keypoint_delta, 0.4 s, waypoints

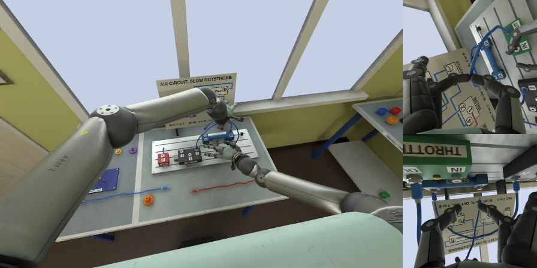R 111 729 503, -37 45 81, -92 -4 -40, 29, tips 0 -24 145, 23 103 129, 0 23 147, -23 98 133. L 120 588 562, 28 79 55, -37 62 -70, 0, tips 0 11 129, 23 -82 143, 0 -7 131, -23 -82 143. Base. Camera 845, 0 79 62, 100 0 0

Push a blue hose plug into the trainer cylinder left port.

R455535558551488510539461541t500500500i500500500m500500500r500504496 L500500500502497503499503497t500497498i500500500m500506496r500500500 B500500500
